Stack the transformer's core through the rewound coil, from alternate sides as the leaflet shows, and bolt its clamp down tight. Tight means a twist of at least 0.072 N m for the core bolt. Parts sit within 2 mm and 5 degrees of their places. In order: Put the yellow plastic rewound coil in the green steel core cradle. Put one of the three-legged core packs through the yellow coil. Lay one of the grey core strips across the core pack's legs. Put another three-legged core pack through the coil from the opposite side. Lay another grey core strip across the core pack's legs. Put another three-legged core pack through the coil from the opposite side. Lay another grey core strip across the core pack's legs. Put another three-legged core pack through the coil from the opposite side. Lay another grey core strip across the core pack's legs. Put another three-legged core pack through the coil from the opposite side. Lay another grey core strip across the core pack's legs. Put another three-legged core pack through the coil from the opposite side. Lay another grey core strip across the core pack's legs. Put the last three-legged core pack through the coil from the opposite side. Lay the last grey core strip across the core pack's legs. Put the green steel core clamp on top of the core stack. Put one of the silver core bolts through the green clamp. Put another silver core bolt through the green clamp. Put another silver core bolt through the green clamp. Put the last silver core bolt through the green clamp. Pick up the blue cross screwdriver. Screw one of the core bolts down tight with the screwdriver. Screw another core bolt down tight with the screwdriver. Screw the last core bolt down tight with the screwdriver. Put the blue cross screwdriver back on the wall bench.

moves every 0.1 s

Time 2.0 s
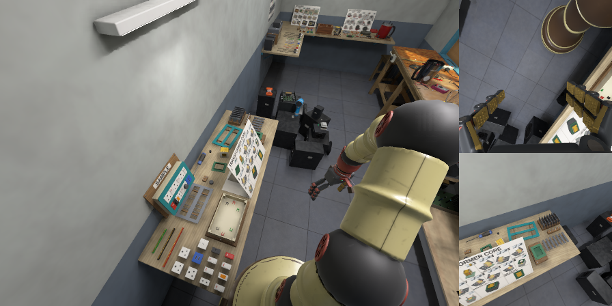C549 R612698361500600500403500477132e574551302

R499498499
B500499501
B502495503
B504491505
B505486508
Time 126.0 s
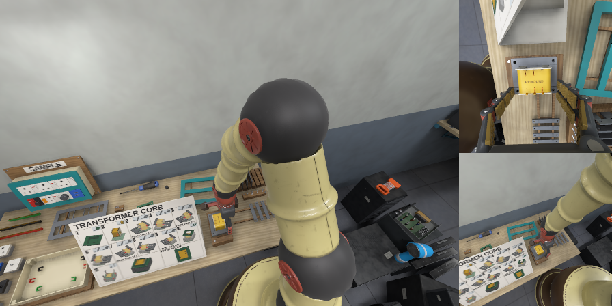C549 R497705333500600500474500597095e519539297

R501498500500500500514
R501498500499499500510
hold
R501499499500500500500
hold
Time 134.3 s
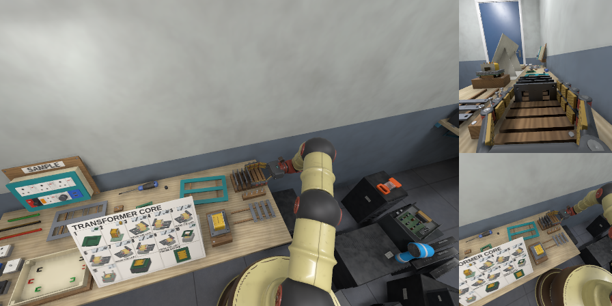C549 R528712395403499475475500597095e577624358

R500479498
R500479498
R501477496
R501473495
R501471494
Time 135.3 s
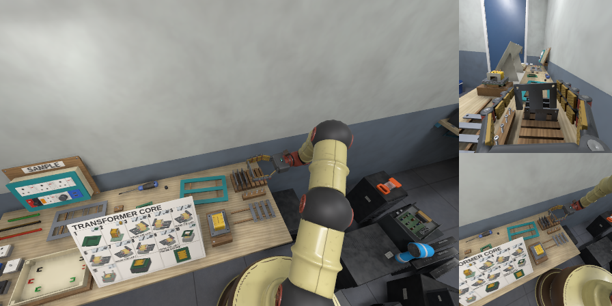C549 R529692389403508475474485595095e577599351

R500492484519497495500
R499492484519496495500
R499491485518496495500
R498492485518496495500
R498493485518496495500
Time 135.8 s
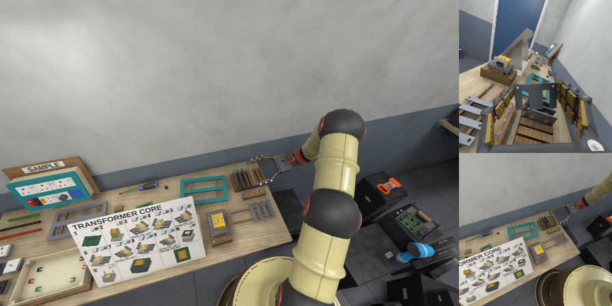C549 R528688382406524475467457584095e575584344

R498493485518495495500
R498493485517494495500
R498493485517494495500
R498494485517493494500
R498494485517493494500
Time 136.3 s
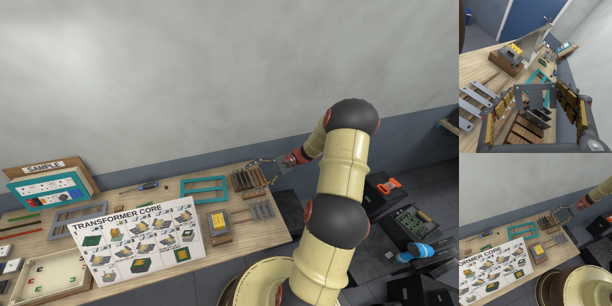C549 R528686374411540477455437563095e571571335

R497493485516492495500
R496494485516492495500
R496495485516491495500
R496495484516491495500
R497495485516491494500
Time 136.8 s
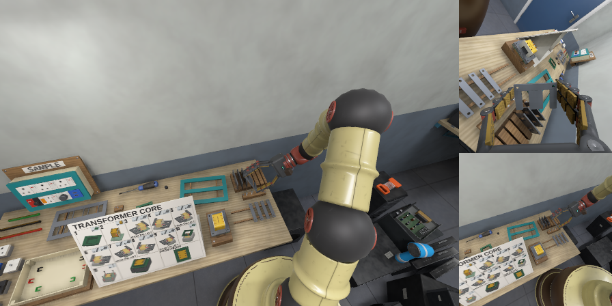C549 R526684367419554478442427535095e566559326

R497495485516490494500
R496496485515490494500
R495497485514489495500
R495498486514489494500
R496497487514489494500
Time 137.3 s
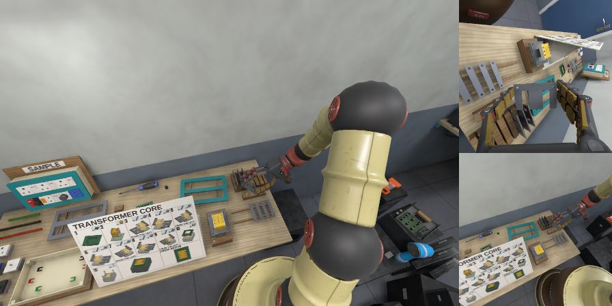C549 R524683360429568481431428503095e559550316

R496497487514488494500
R496498486513487494500
R496498486512487494500
R495498487512487494500
R496498488512487494500
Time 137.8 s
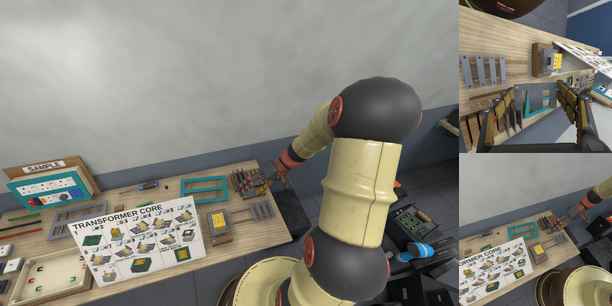C549 R522683354441579484427439471095e553543305

R495500488512487494500
R495500488511487494500
R495500488511486494500
R495501489510485493500
R495501489510485493500
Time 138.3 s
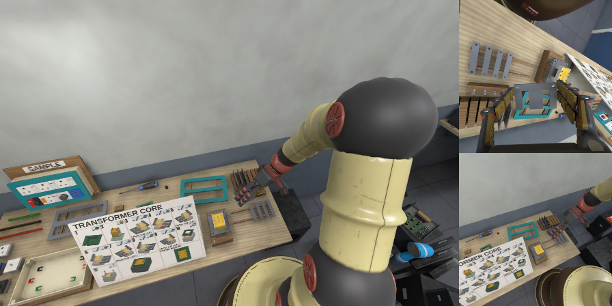C549 R520684348454588488432456442095e547538296

R495502489509485493500
R495502489509485494500
R495503490509485494500
R495503490508485493500
R496503490507484493500
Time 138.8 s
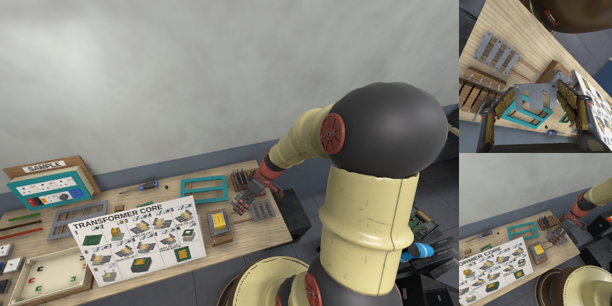C549 R517687343468595492447475419095e542536288

R495504491507484493500
R495504492507484493500
R495504492506484492500
R495505491505484492500
R495506492505484492500
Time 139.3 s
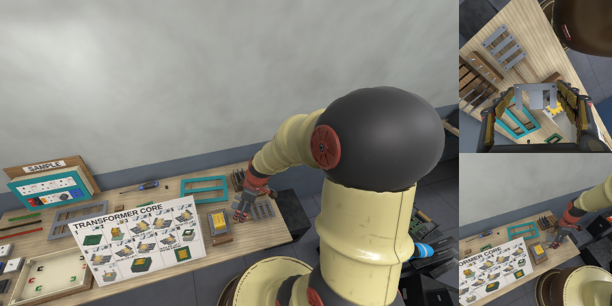C549 R514690339484599496471491405095e538535285

R495507493504484492500
R496507494504483492500
R496507495503483492500
R495508495503484492500
R495508495502484492500
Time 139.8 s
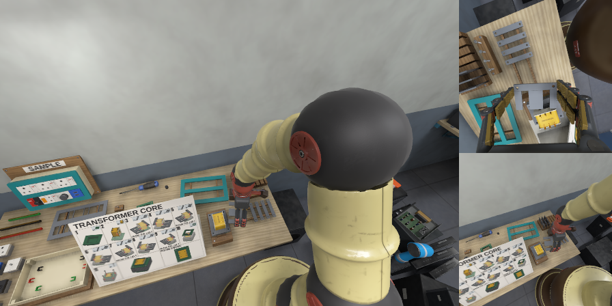C549 R511695337500600500500500400095e532536286

R495508495502484492500
R495506496501486493500
R496505497501489494500
R498504498500492496500
R499502499500494498500
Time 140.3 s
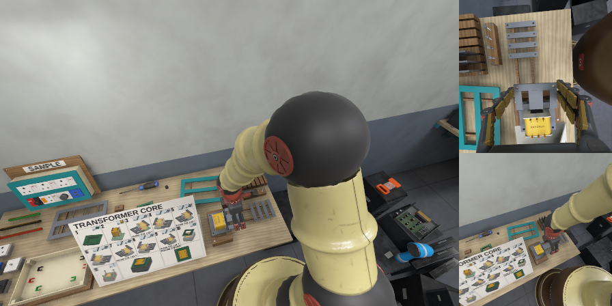C549 R509699335512599503523500403095e525539289

R500500499500497499500
R500499499500498499500
hold
hold
hold
hold
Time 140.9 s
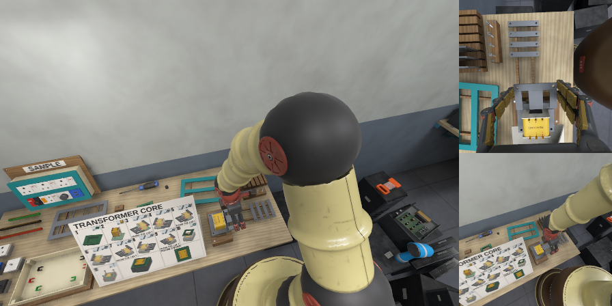C549 R508699335514599503527499404095e524539289

hold
R503499499
hold
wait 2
R500499500
R499500500500500501500
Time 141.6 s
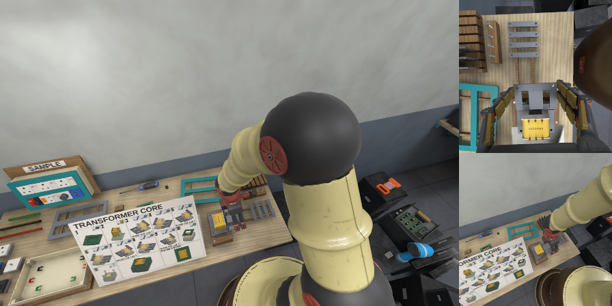C549 R509700335514599503527499404095e524539290

R499500500
R499500500500500502500
R499500500
R499500499500501501500
hold
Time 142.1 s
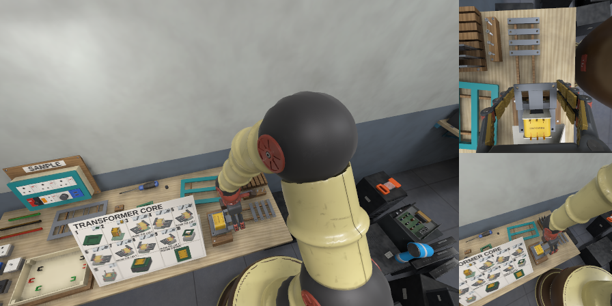C549 R508701335512599503526500403095e524540290

hold
hold
R500498499500500501500
R498498499
R497498498500500501500
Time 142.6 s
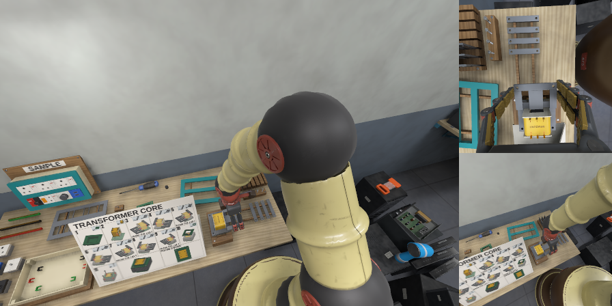C549 R507701335511599503526500403095e524540290

R496498498
R495498498500500501500
R493498498500500502500
R493499498
R493499498
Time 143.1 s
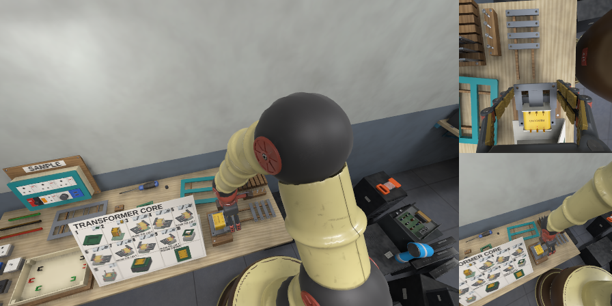C549 R503701334509600503526500403095e523540290

R492500498500500501500
R492499498500500502500
R492499497
R493498497500500502500
R493499497
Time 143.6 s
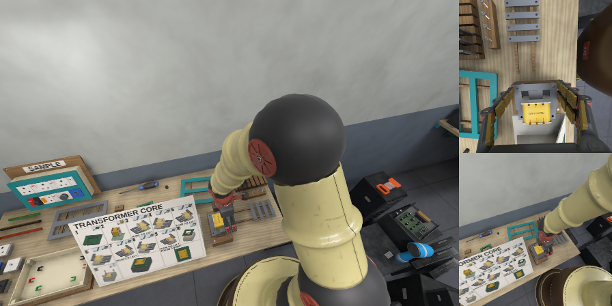C549 R499701333507600503526501403095e521540290

R494499497
R493499497499500501500
R494498498499500502500
R496498499
hold
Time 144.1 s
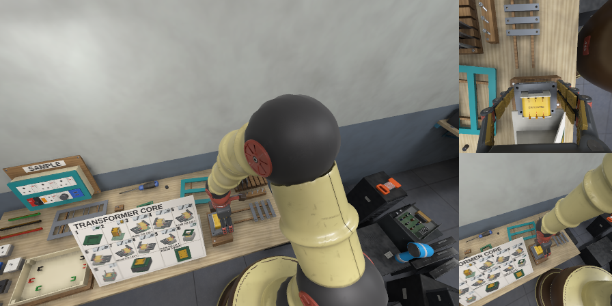C549 R496702332506600502526500403095e520541290

hold
hold
R501499500500500501500
R500499500500500502500
R500500499
R500500499500501502500
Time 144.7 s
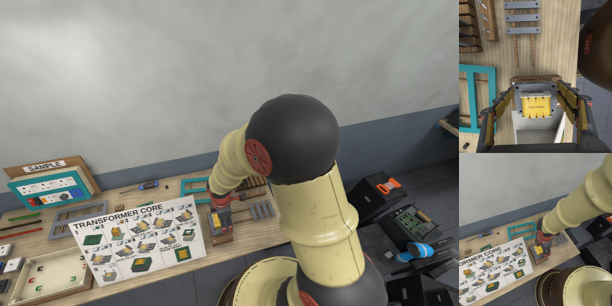C549 R495702332504600501526500404095e520541291

R501500499500501503500
hold
R501499500499500501500
hold
hold
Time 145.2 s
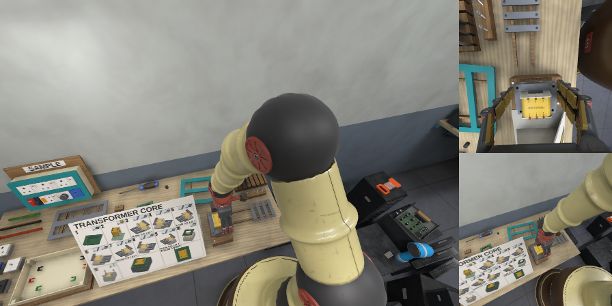C549 R495703332502600500526499403095e520541292

hold
R501498499501500500514
R501498499501500500510
hold
hold
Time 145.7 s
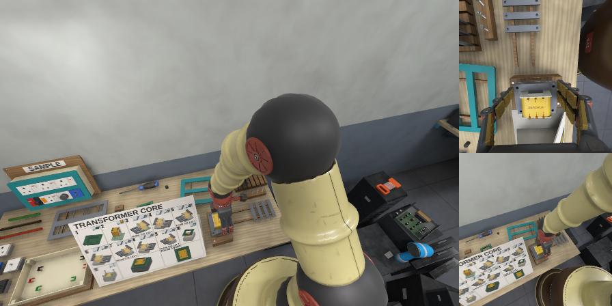C549 R495703332502600501526500403096e520541291

hold
hold
hold
hold
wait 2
R505487501499500502500
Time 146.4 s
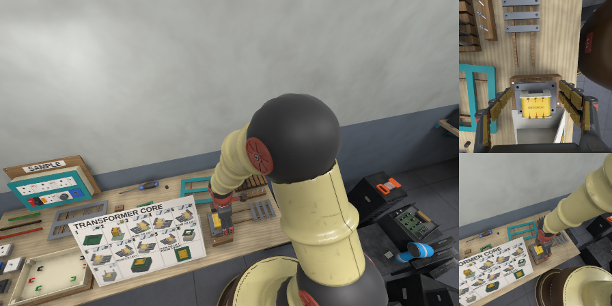C549 R495703332502600501526500403105e521541291

R509477502
R516478504499500503500
R523488505499500503500
R528495509499500503500e513496506
R530497511499500502500
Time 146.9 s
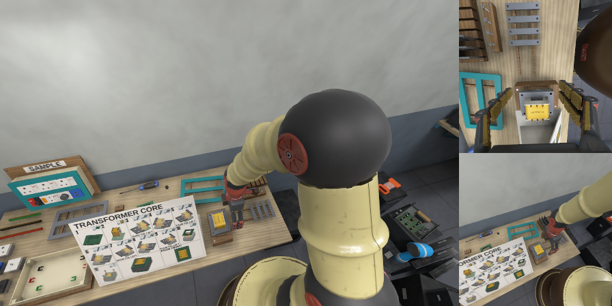C549 R505696336496600499526500403105e529538287

R531500512500501502500
R531503512500501501500
R531505512500500501500
R530506514
R530507514500501500500
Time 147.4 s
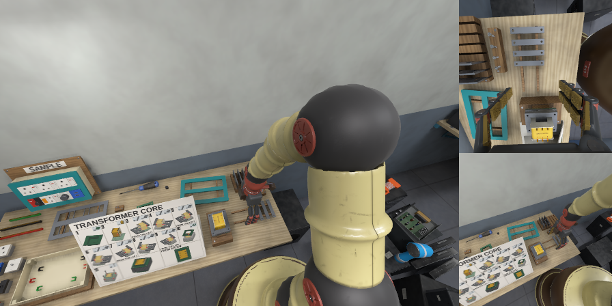C549 R521699343493600498526500403105e536539293

R528509514
R523513512
R517519509
R510525506
R506530503
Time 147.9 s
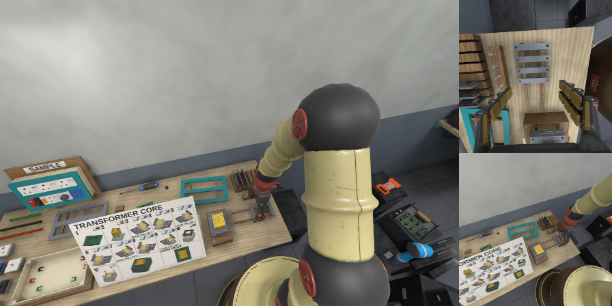C549 R529709348493600497525499403105e539544304

R503532501
R503530501
R502519500
hold
hold
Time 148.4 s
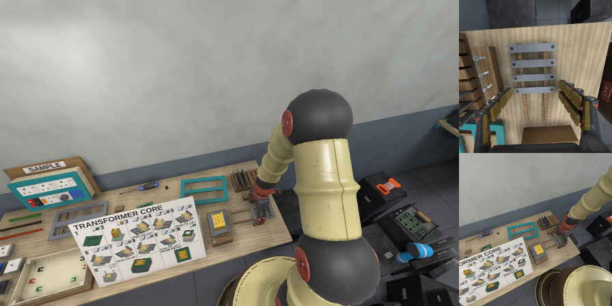C549 R530720348493600498525499403105e538552313

hold
hold
hold
R500499500
R500499500
hold
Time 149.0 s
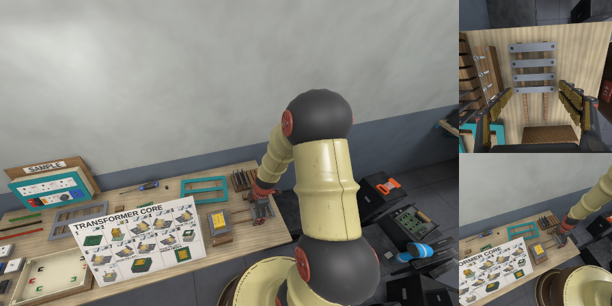C549 R530720348493600498525500403106e538552314

hold
R500500500
R500501501
R500502501
R500502500
hold
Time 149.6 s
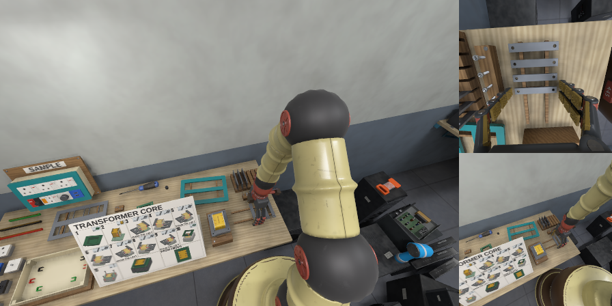C549 R530721349493600498525500403105e538553315

hold
R501499499500500501487
hold
hold
hold
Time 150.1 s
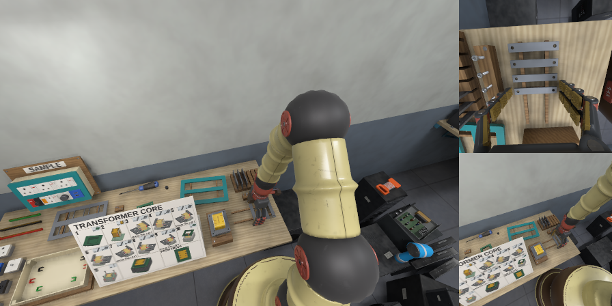C549 R530721349492600498525500403105e538554315

hold
hold
hold
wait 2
R500499499500500500496
hold
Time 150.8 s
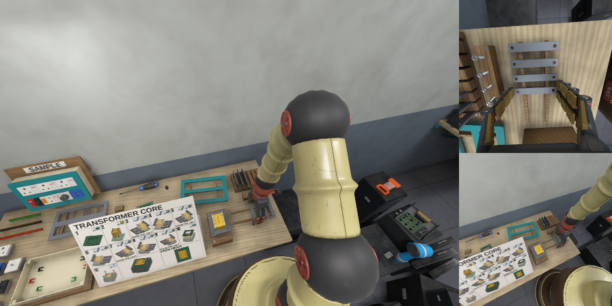C549 R530721349493600498525500403095e538554315

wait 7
R501499499
hold
hold
R500484499
R499471499
R494464497
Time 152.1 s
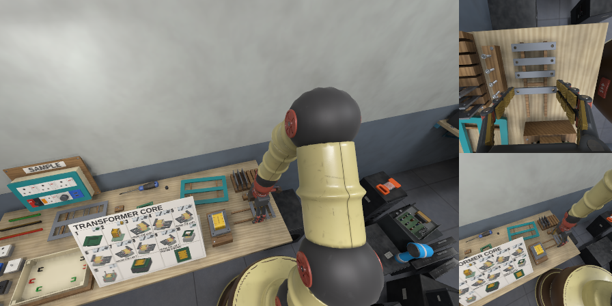C549 R529714349493600498525500403095e539550310

R489468492
R483472490
R480475487500499500500
R478475487
R478475487
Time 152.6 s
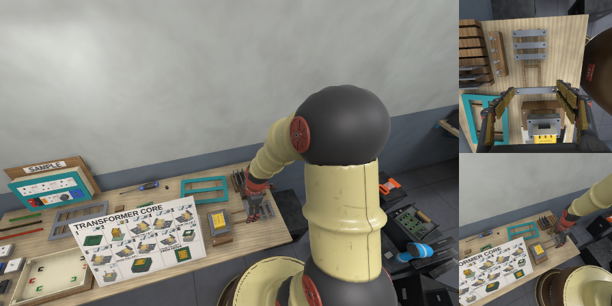C549 R520700343493600499525500403095e536541295

R478475487499500500500
R478476487
R477479487
R475483488500499501500
R472490488
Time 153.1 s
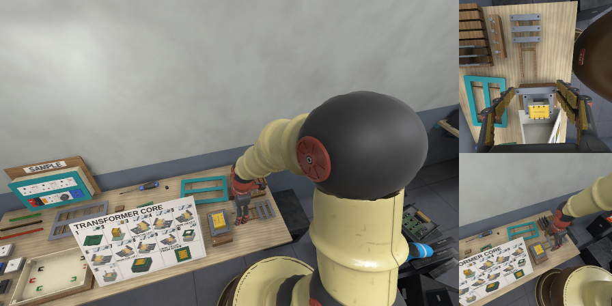C549 R507690337494600499526500403095e533535283

R469496488
R467499489
R466499490
R467498489
R469499488
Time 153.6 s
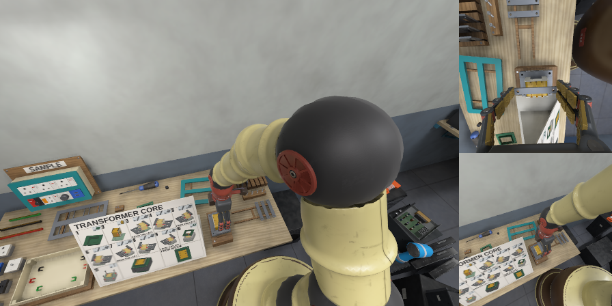C549 R490690331495600499526500403095e528536281

R475502491
R482505494
R489506497
R493504498
R496501499
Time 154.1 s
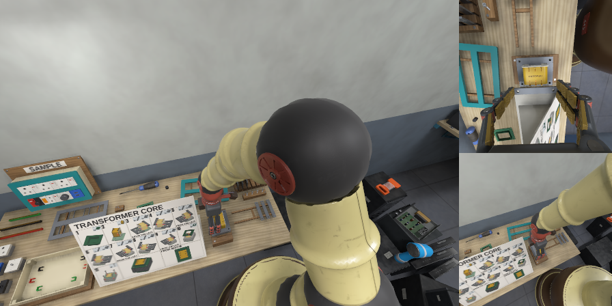C549 R482693329494600498526500403095e523537283

R499500498
hold
R501499499
hold
hold
hold
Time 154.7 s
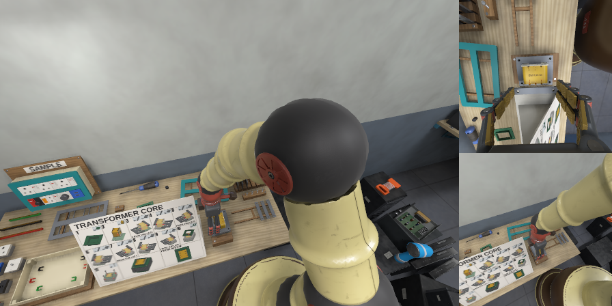C549 R482693329494600498526500403095e522537284

hold
hold
R502498499
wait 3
R501502499
R501505499
R501507498
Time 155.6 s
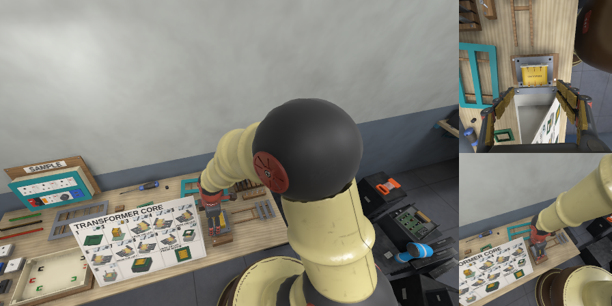C549 R482695329494600498526500403095e522538284

R500507499
R501507499
R501506499
R501506499
R501506499
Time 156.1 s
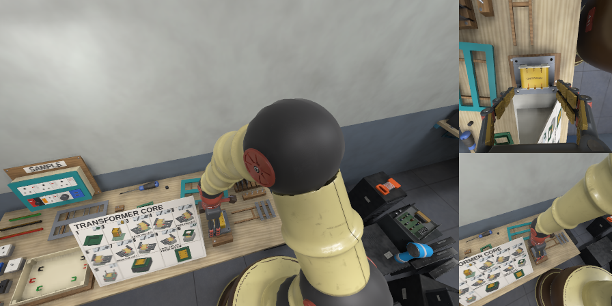C549 R482699328494600498526500403095e519540287

R502506499
R502506499
hold
hold
R501498499
hold
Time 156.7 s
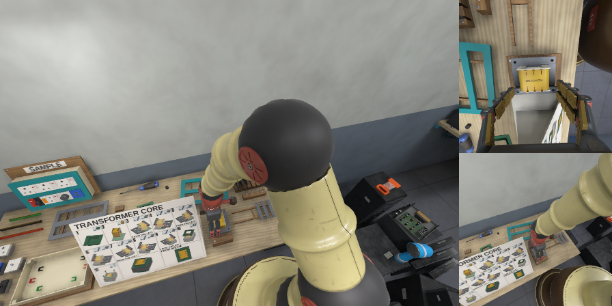C549 R482702328494600498526500403095e518541289

hold
R501499500499500500500
R501500501
R501501501
R501501500
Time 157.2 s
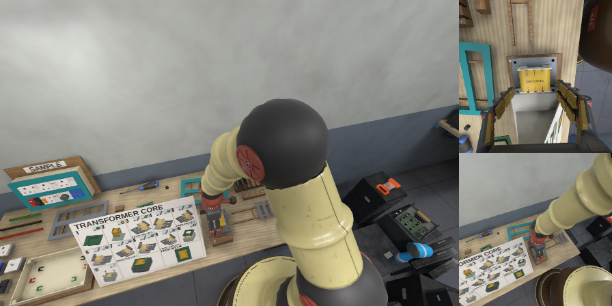C549 R482702329494600497526499403095e517542290

R501501499
R501502499
R501502499
R501501499
R501500499
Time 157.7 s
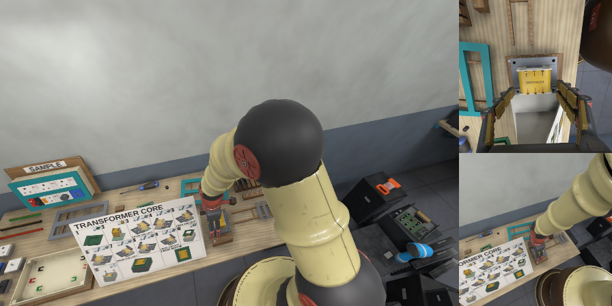C549 R482704329494600497526499403095e517543291

hold
hold
R501499499500500500514
R501499499500500500510
hold
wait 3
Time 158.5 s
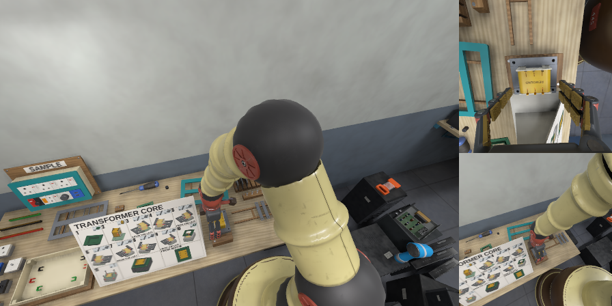C549 R482704328494600497526499403105e516543291

hold
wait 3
R502487500
R503476500
R504470500
R504473499500501501500
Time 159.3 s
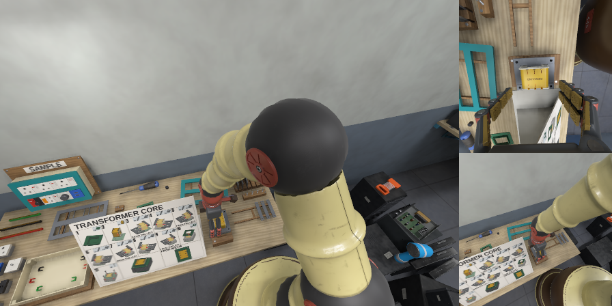C549 R483697329494600497526499403105e521539286

R504480501498507503500
R505486504497513506500
R507490505496516507500
R508491505496516507500
R509491506495516507500e509497504
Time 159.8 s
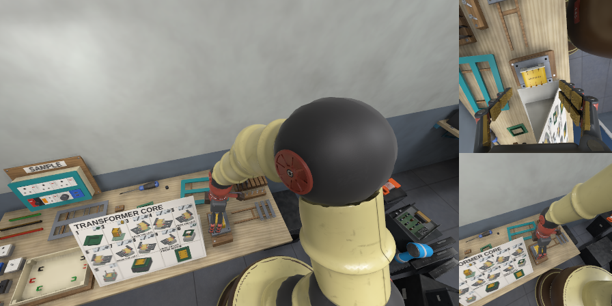C549 R485690330485599495508496400105e528536282

R509491507495516507500
R509492508494516506500
R509493508494516506500
R510493509494516506500
R511494510494516506500
